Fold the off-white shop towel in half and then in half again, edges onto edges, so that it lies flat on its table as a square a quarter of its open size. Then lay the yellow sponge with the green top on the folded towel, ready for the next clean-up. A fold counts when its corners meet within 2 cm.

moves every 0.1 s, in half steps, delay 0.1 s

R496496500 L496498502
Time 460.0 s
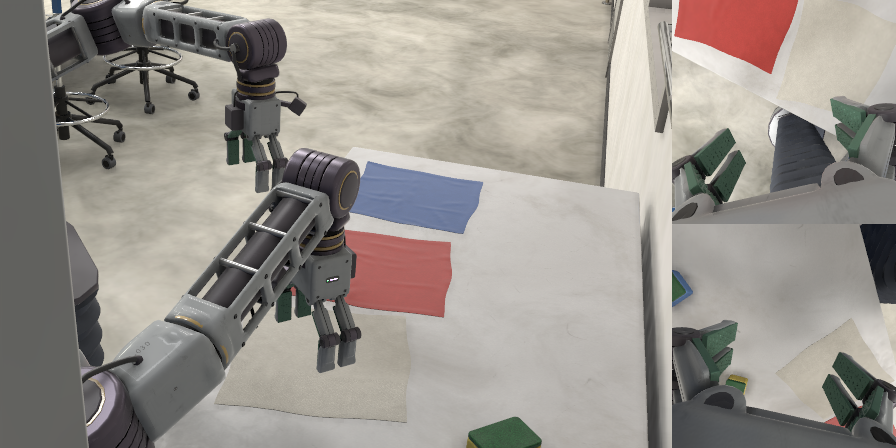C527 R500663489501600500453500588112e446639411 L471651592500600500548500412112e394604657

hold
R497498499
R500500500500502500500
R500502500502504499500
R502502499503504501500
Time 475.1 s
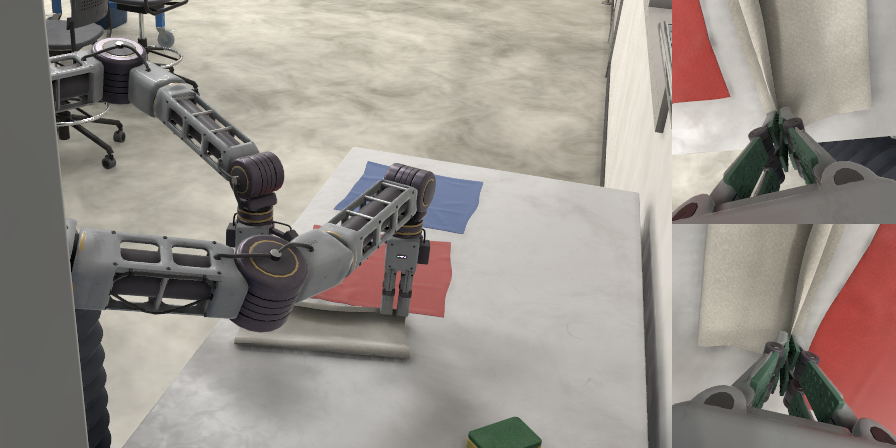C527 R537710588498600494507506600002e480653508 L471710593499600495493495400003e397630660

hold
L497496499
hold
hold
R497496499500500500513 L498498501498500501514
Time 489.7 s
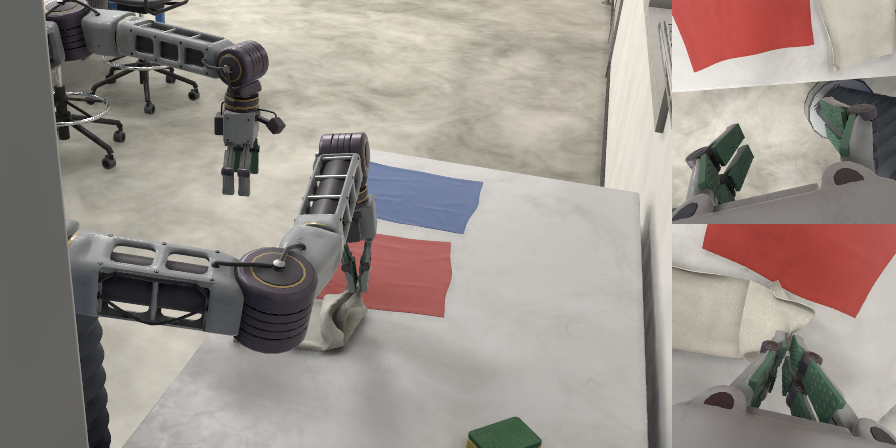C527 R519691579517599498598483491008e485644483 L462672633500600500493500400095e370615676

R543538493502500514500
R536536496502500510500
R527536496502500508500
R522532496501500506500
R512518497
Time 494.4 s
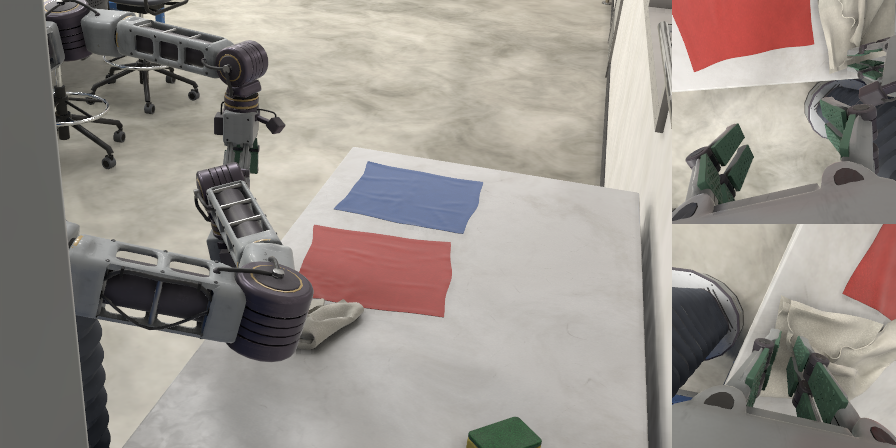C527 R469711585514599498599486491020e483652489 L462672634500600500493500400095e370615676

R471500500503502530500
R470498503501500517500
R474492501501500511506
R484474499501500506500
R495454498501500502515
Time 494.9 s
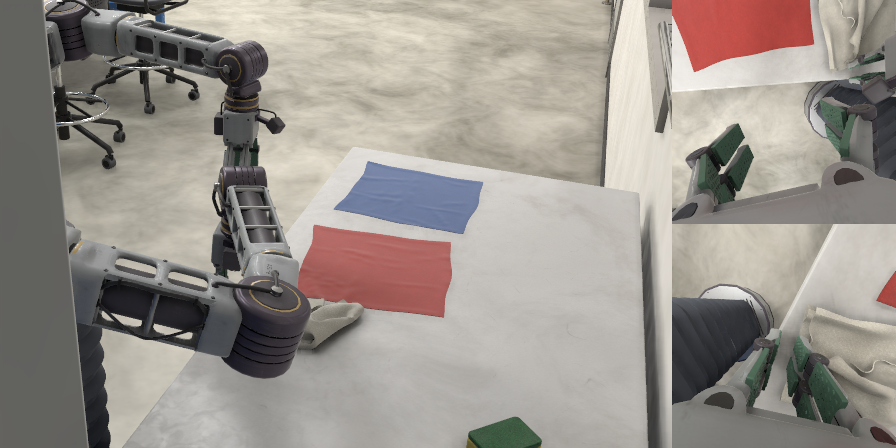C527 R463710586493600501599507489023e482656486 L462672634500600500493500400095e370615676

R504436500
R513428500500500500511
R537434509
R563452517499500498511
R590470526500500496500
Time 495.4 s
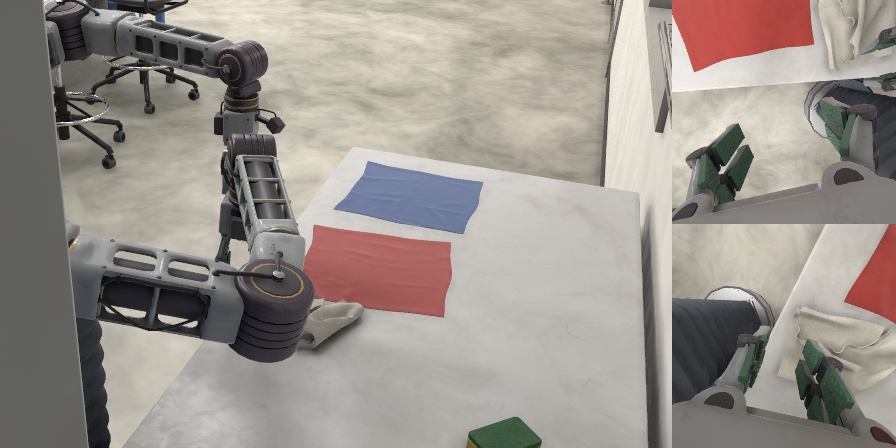C527 R468695587492600501599508490047e484651487 L461672633500600500493500400095e370615676

R607482530499500494510
R615488532499500494500
R615492532500500491507
R607494530
R589494525501500493504
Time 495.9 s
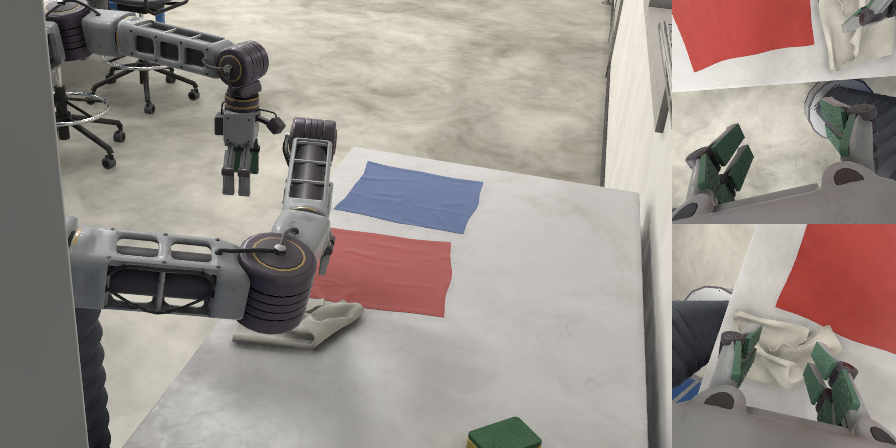C527 R497691595497600500599503490067e484645495 L462672634500600500493500400095e370615676

R568494517
R545496512
R522498505500500496500
hold
hold
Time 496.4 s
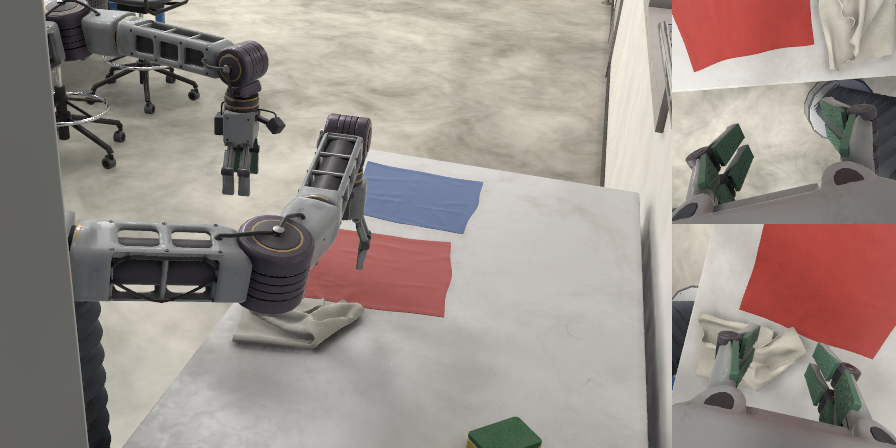C527 R510691599499600500599501489071e483642502 L462672634500600500493500400095e370615676

hold
hold
R471496489500482500500
R442492481500462500500
R422490475502446499500
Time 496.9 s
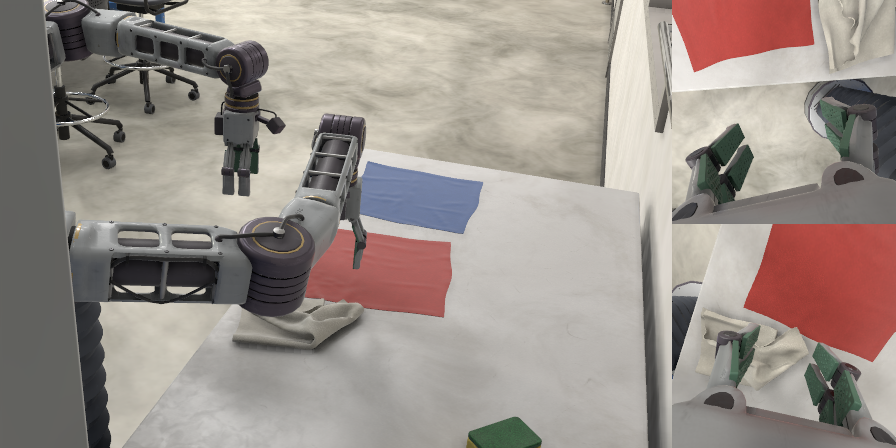C527 R507691598500600500600500498071e483642501 L462672634500600499493499400095e370615676

R417488473501442502500
R426492475499450503500
R447494481499464503500
R471496489500480500500
hold
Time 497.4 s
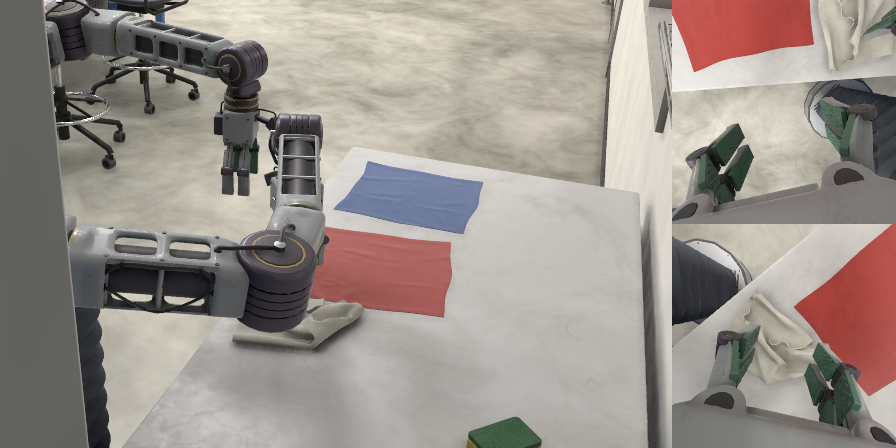C527 R490689593500600501592499538071e484643493 L461672633500600500493500400095e370615676

hold
R496498497499500503500
hold
hold
R498516492505500502482
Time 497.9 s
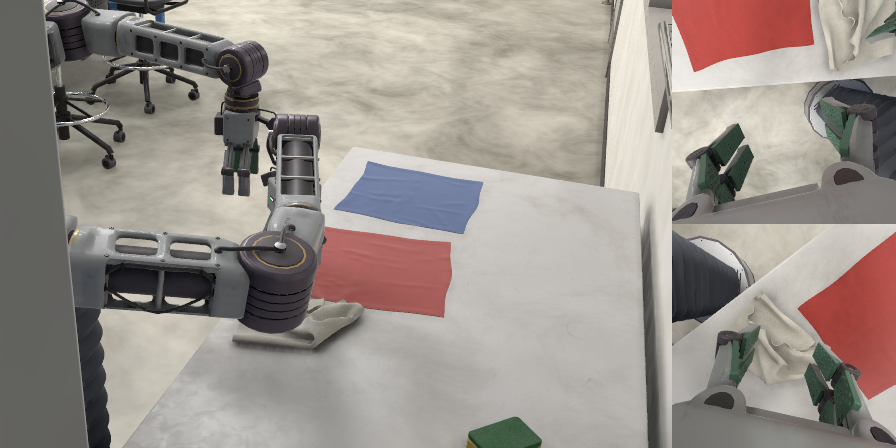C527 R489689593500600500592500539071e484643492 L462672634500600500493500400095e370615676

R496538486511500504466
R495550480513500505500
R496548482513498505470
R498542486511498504500
R498538490506500504500
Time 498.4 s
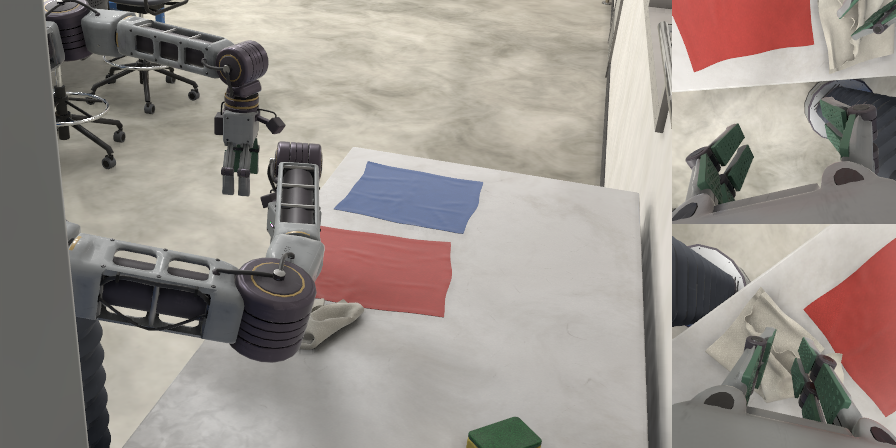C527 R489700590496599509592500540032e484649485 L462672633500600500493500400095e370615676

R499536494
R500534496
R498530496
R498524496
R498514496
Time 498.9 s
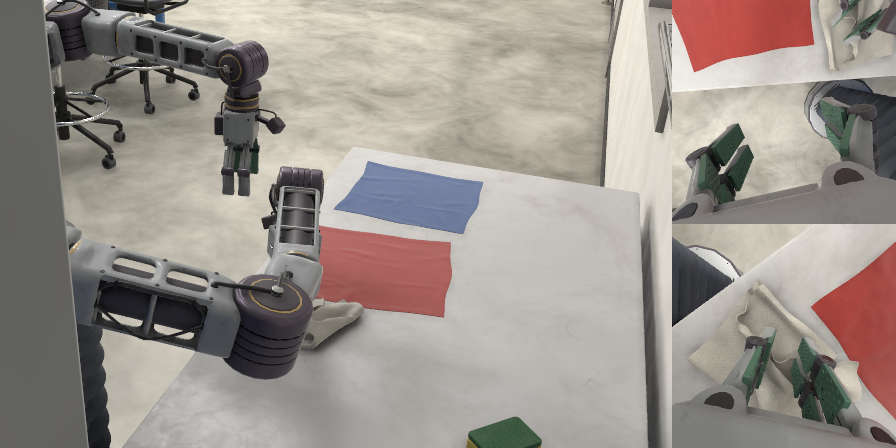C527 R489709589495599511592500540032e483653482 L462672634500600500493500400095e370615676

hold
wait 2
R496496497
R494496496500500500492
R491498495
R491498495500500500484
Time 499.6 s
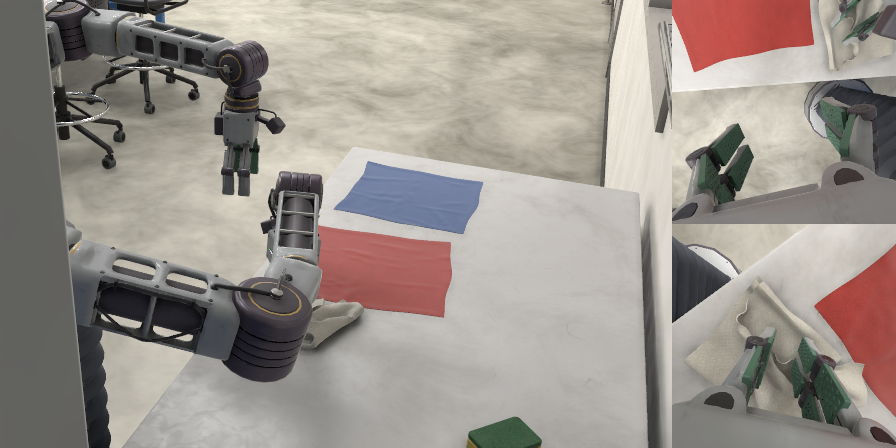C527 R488711588495599511592500540032e483654481 L462672633500600500493500400095e370615676

R494498496
R494496496500500500491
R493496494
R491496495500500500495
R491498495
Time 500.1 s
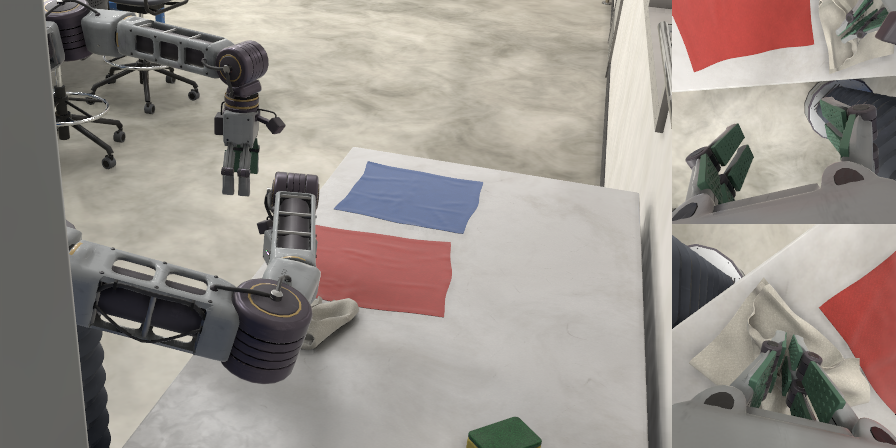C527 R487711587495599511592500540007e483654480 L462672634500600500493500400095e370615676

R494498496
R496498497
hold
R497496499502500499490
hold
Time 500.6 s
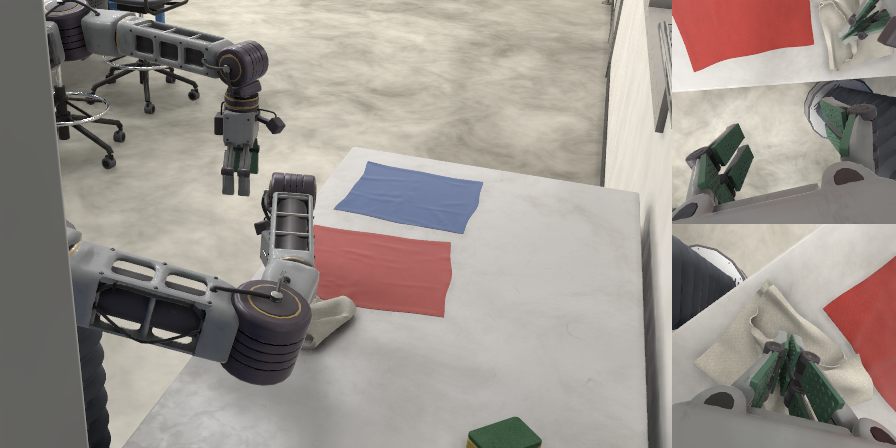C527 R486711587495599511592500540004e483654480 L462672633500600500493500400095e370615676

hold
hold
R494484492
R490470487
R487462486
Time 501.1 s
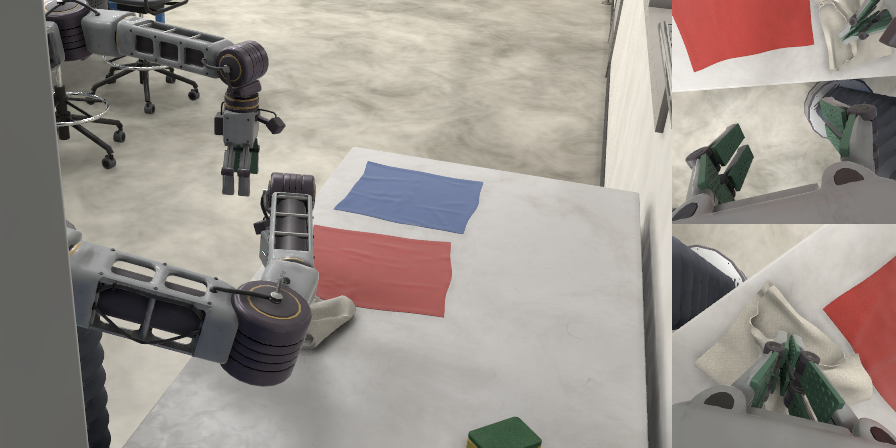C527 R485710587495599511592500540003e483654479 L462672634500600500493500400095e370615676

R487468486
R493478490498500501500
hold
hold
R497498499
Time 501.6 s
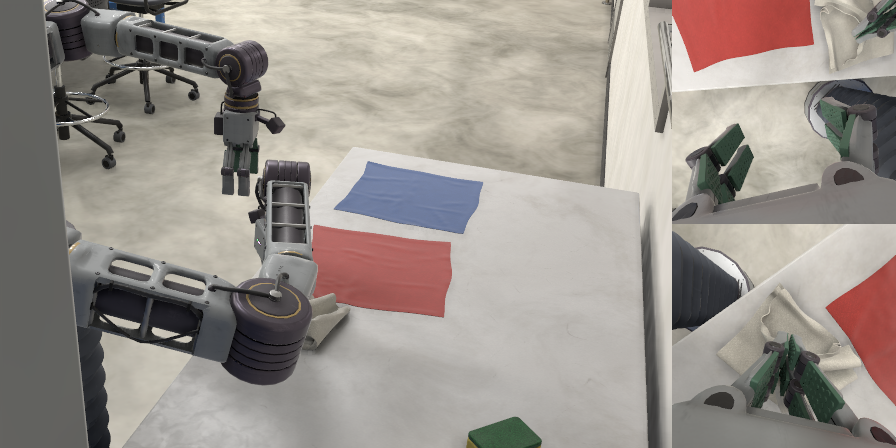C527 R483704584495599511592500540003e483652477 L462672633500600500493500400095e370615676

hold
R496486497501498497500
R497468499503494496500
R495454498505488496500
R491452495504482494500
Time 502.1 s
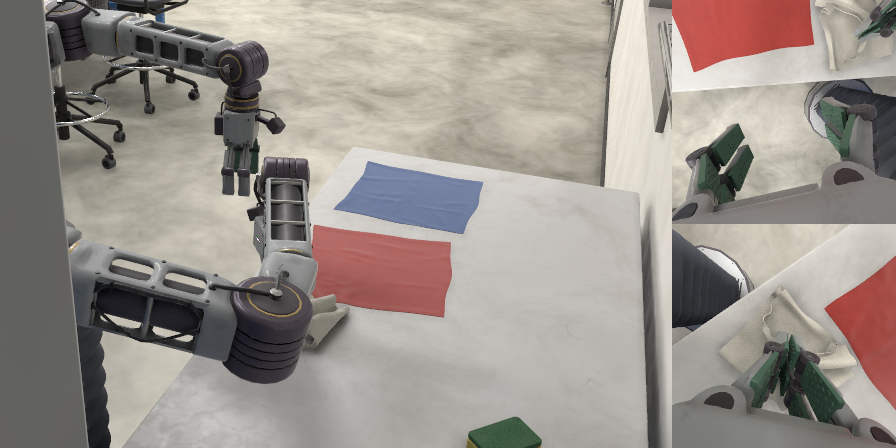C527 R483701584496599512591498542003e483651477 L462672633500600500493500400095e370615676

R485460492507476492500
R478478486508470489500
R475496479510466489500
R474504477509466487500
R476506478512466488500
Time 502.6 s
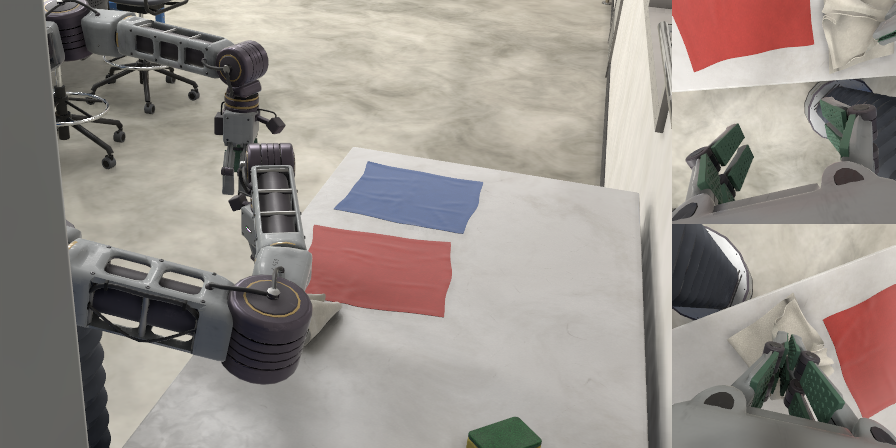C527 R479694582501598518578488561003e483648471 L462672634500600500493499400095e370615676

R476508478512466488500
R474510477510466489500
R474514477509466487500
R476518476510466489500
R477520475512466488500
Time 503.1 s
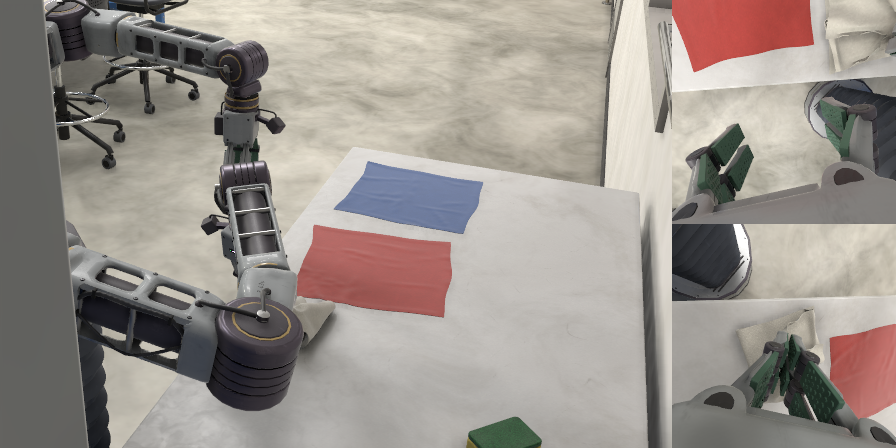C527 R473697576505596528554474580003e481649460 L462672633500600500493500400095e370615676

R479522474512466488500
R478524473511466486500
R479526474510468489500
R480528476508472489500
R484528479506478493500
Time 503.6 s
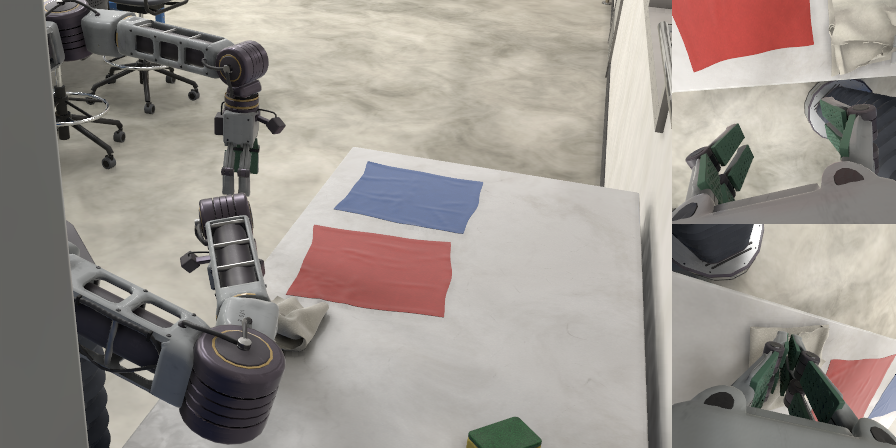C527 R468704570506592539524461589003e475651447 L462672633500600500493500400095e370615676

R485528483506482493500
R490522487505488496500
R494510492
hold
hold
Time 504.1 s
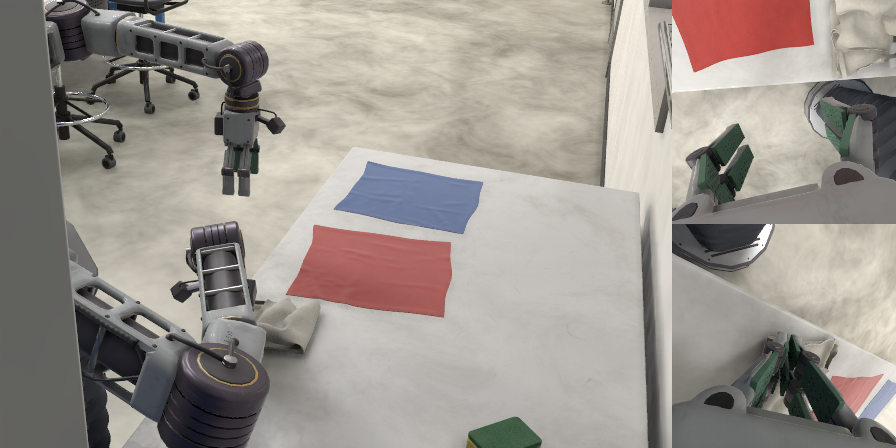C527 R465710566505590544510456589003e472652441 L462672633500600500493500400095e370615676

hold
hold
hold
R496498502
hold
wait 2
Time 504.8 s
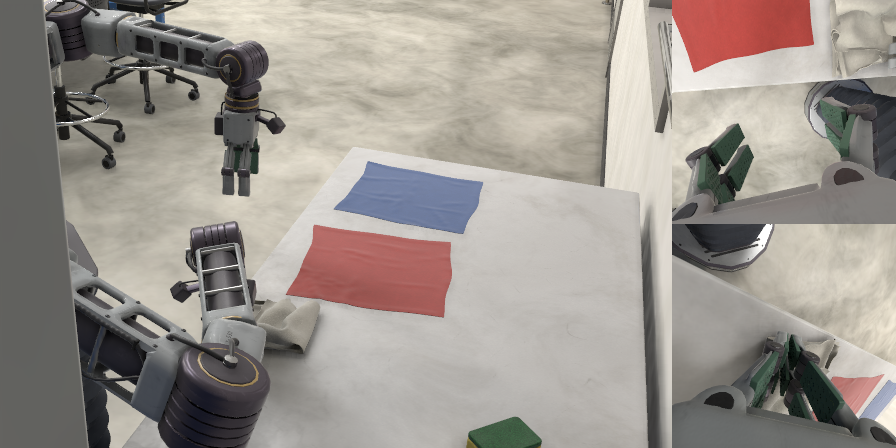C527 R465710566505590543510456589003e472652441 L462672633500600500493500400095e370615676

R498494496500500500516
R497492495498500501521
R497480493490508502500e512488516
R498464492480518505513
R499448494471534509500
R500444496467550513505
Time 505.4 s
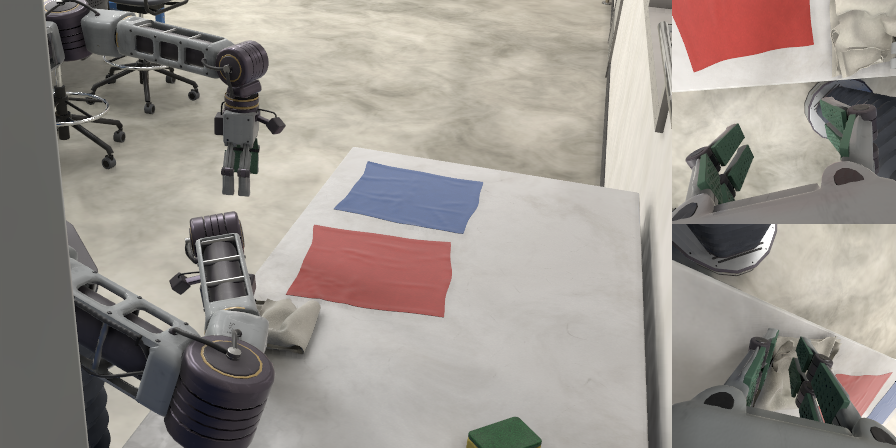C527 R465707565505593537516463591029e474650444 L462672633500600500493500400095e370615676

R500450504472562515500e530500574
R502462514480572514505e523508573
R503472521485580511500e517522569
R505476524491582509504
R505480524493582510500
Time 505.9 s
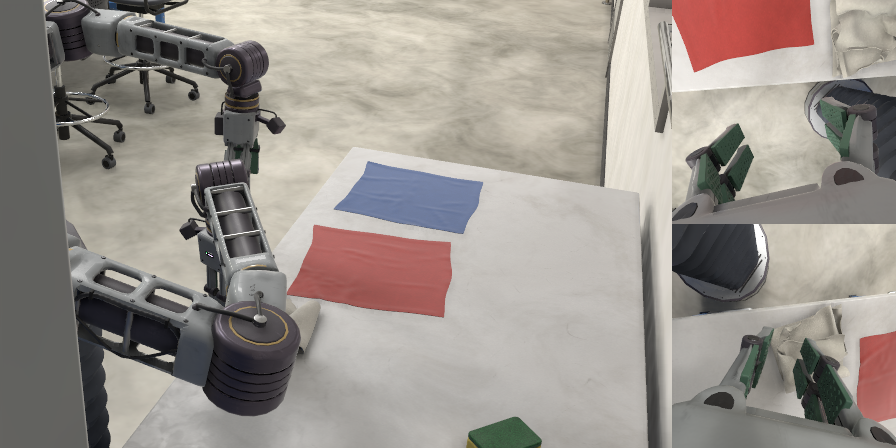C527 R466696567506599513569486571039e481650461 L462672633500600500493500400095e370615676

R506480526494584507504
R506484526494584507500
R505484529494586507503
R506484528497588508500
R505484531498588505504
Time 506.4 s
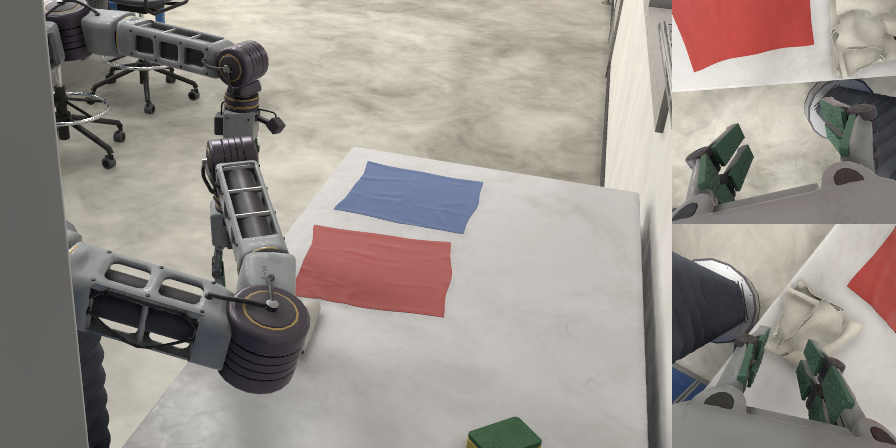C527 R468692574505600504600495505048e483652474 L462672633500600500493500400095e370615676

R505488531498588505500
R506490532498588505503
R509492533499588503500
R509492533498588501503
R506494532500588500500
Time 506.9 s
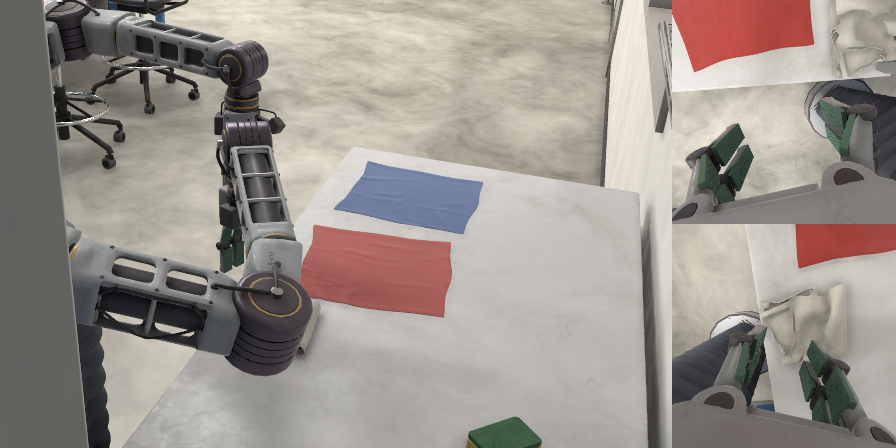C527 R470689583500600500573500431055e483654485 L462672633500600500493500400095e370615676

R506496532502588499500
R507498534502586499500e501486530
R507498534500584500500e508452527
R507496523499562498500e508454521
R502496510499530498503e503480507
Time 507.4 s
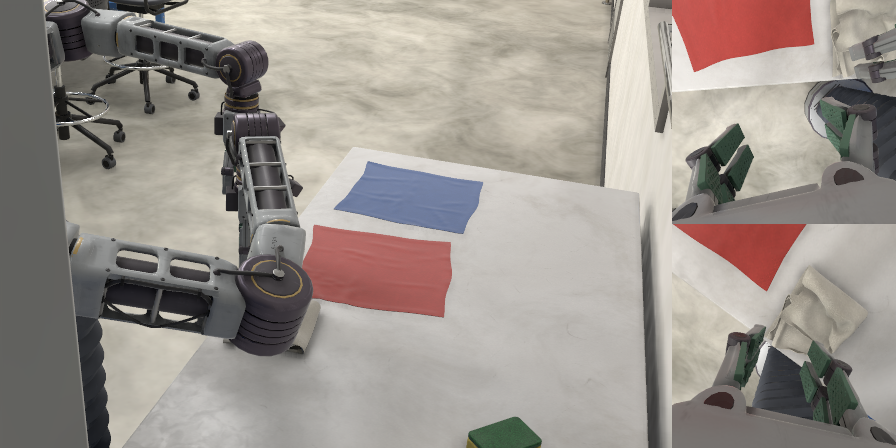C527 R472689592500600500502500400058e483651494 L462672634500600500493500400095e370615676

hold
hold
R500496496
hold
hold
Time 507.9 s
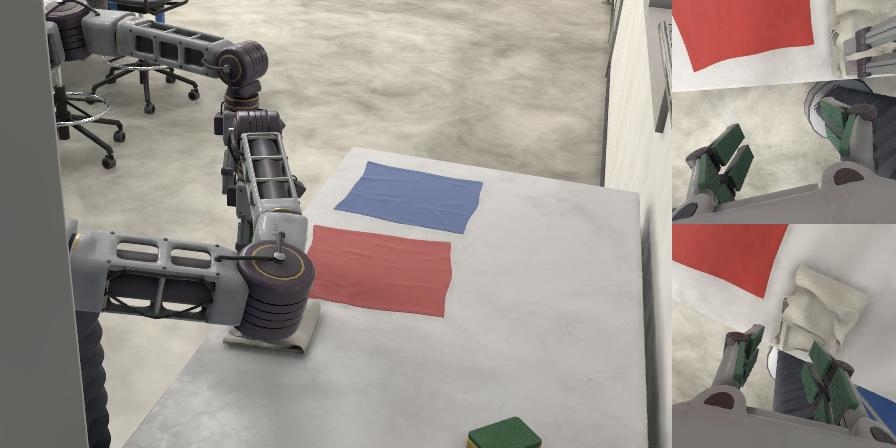C527 R473689593500600499489499401061e483648495 L462672633500600500493500400095e370615676

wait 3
R498498496
hold
hold
R496500497502498499484
R490520493503494501500
R485542492501492502471
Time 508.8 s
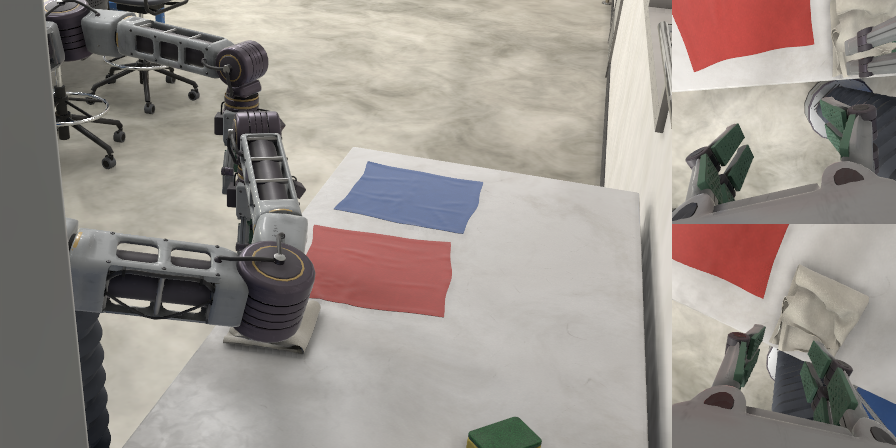C527 R472690593501600500490500400053e483648495 L462672634500600500493500400095e370615676

R482556491500490500500
R481556493502488499491
R486550493
R491540495501494502500
R496534495
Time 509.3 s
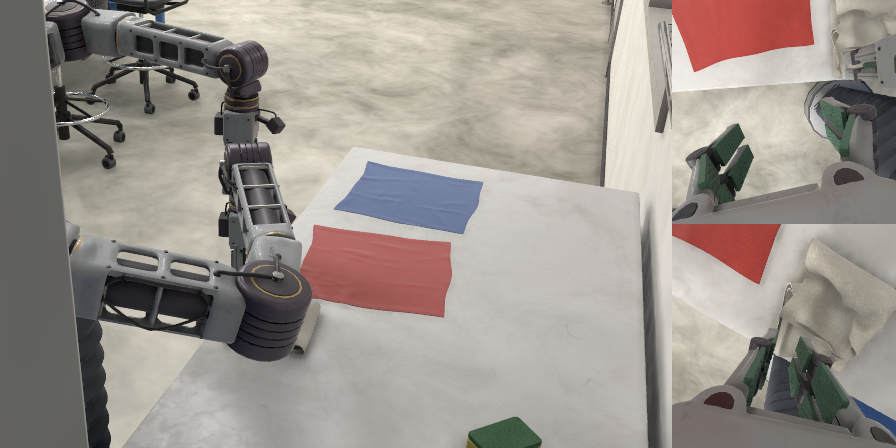C527 R469703592500600500498500400026e482654492 L462672634500600500493500400095e370615676

R496534497
R498532496
R499526498
R499514498
hold
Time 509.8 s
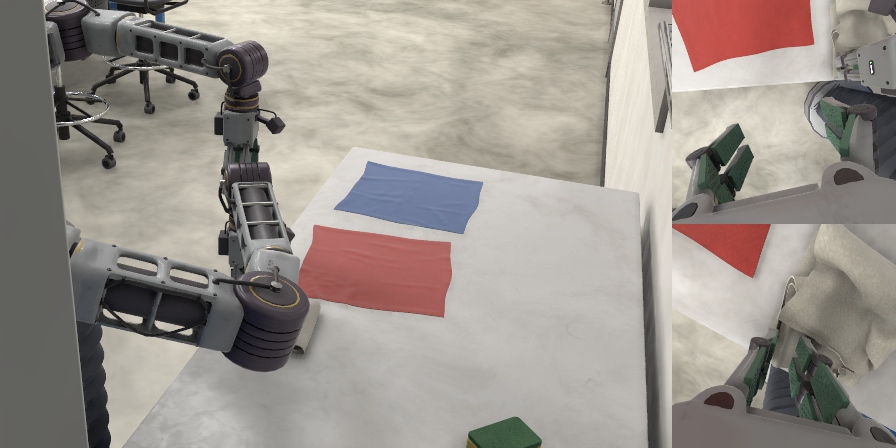C527 R469712592499600500499500400026e481658491 L462672634500600500493500400095e370615676

hold
hold
R498498501
R499498503500500500492
R499496503
R499496503500500500490
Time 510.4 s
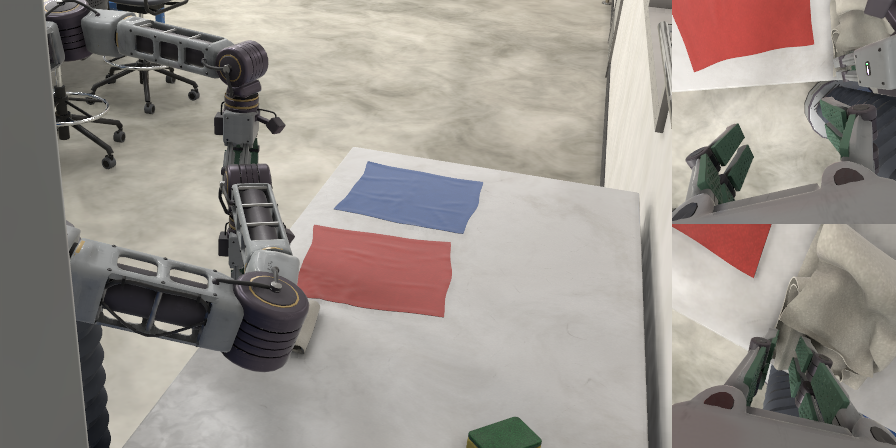C527 R469713592499600500499500400023e481658492 L462672634500600500493500400095e370615676

R497496504502500499493
R497498504502500499492
R497498504
R500498504500500500495
R500496504
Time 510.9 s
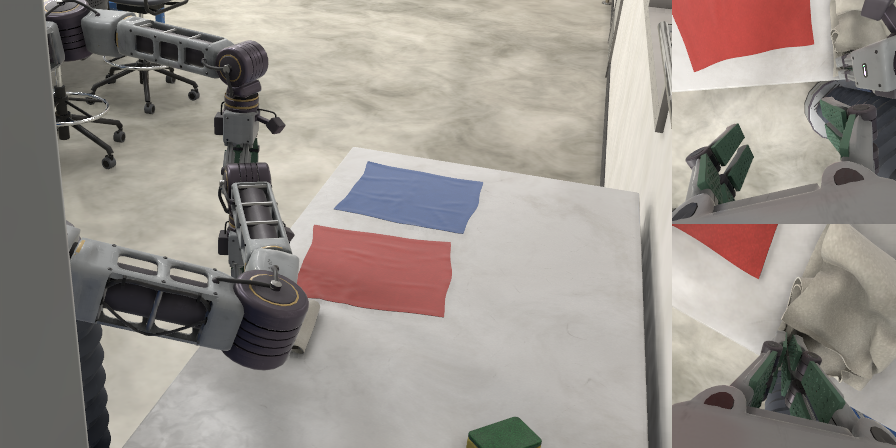C527 R469713593500600501499501400004e481658493 L462672634500600500493500400095e370615676

R499496503
hold
R499498498
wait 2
R505482496
R509468491
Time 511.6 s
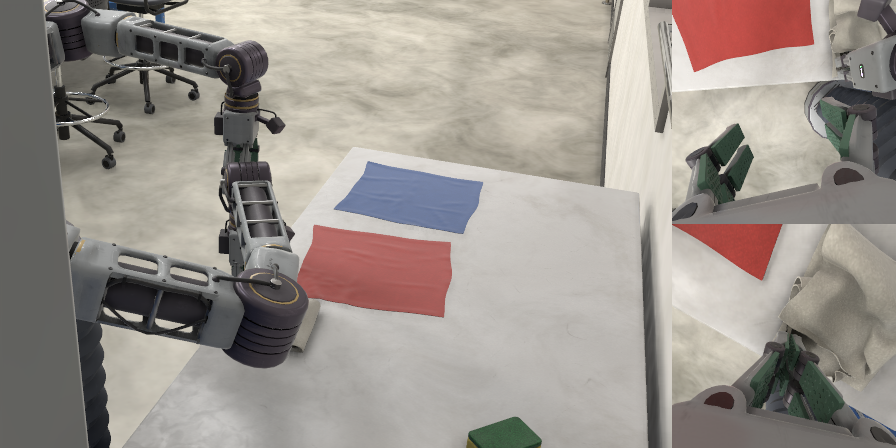C527 R469712594500600501499501400002e481658494 L462672634500600500493500400095e370615676

R513460490
R513464490
R507476492
R500490496
hold
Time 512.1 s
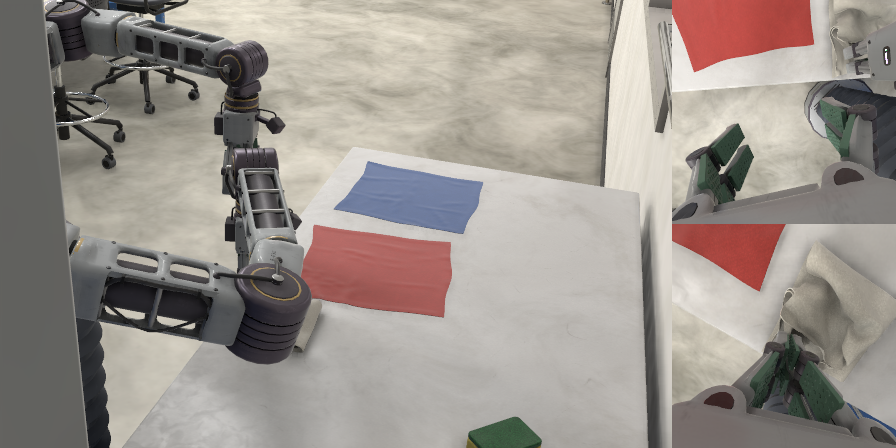C527 R472705592500600501499501400002e482655492 L462672633500600500493500400095e370615676

hold
hold
R511476490499476498500
R522454485499452498500
R531442481500438500500
